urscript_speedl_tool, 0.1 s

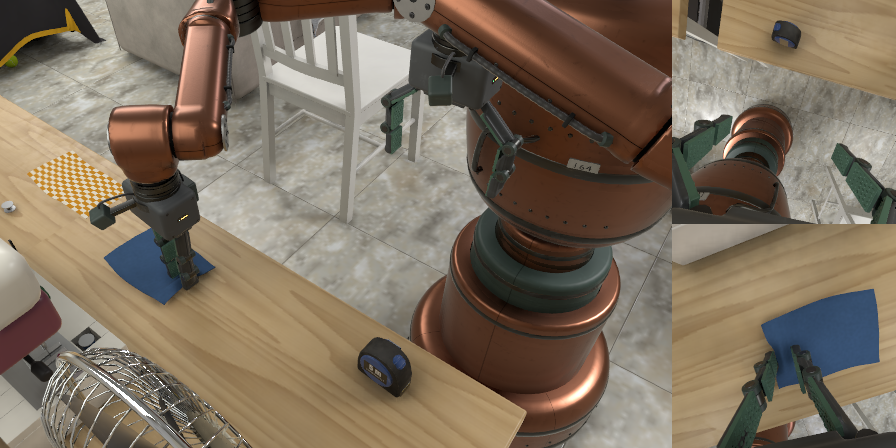R -253 694 594, -2 100 2, -75 -3 66, 25. L 134 482 585, 0 100 0, -80 0 61, 138. Camera 1466, -1 71 71, 100 1 0

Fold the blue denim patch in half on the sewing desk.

speedl(in_tool([0.000, 0.000, 0.000, 0.00, 0.00, 0.00]), a=5) # right
rq_move(209) # right
speedl(in_tool([0.000, 0.000, 0.000, 0.00, 0.00, 0.00]), a=5) # left
rq_move(0) # left
